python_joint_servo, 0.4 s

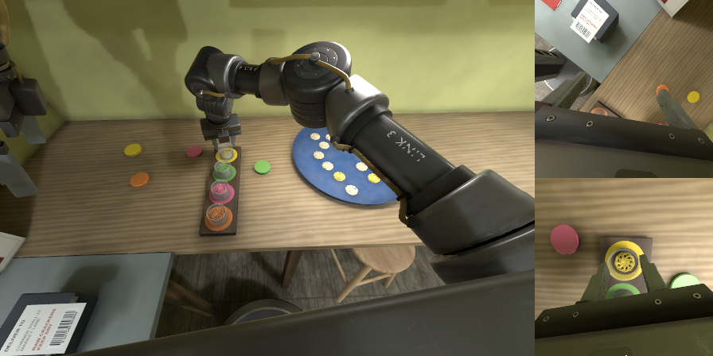R joints 98 -14 -109 48 -69 5 -33, 662 54 75, 30 4 -95, 14 -99 0, 48. L joints 156 25 -133 122 -77 49 93, 383 306 327, -11 27 -96, 93 36 0, 110. Torso joints 655. Base. Head -9 52. Camera 125 -11 544, 61 -9 -78, -15 -99 0
right.servo_j([1.703, -0.248, -1.907, 0.842, -1.199, 0.083, -0.567])
right.gripper.move(0.048)
left.servo_j([2.724, 0.431, -2.317, 2.125, -1.343, 0.853, 1.619])
left.gripper.move(0.110)
torso.move(0.655)
base.move(0.000, 0.000, 0.000)
head.move(-0.151, 0.900)

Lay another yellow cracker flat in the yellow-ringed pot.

right.servo_j([1.737, -0.021, -1.848, 1.144, -1.226, 0.025, -0.553])
left.servo_j([2.723, 0.430, -2.317, 2.125, -1.343, 0.854, 1.619])
base.move(0.000, 0.000, -0.001)
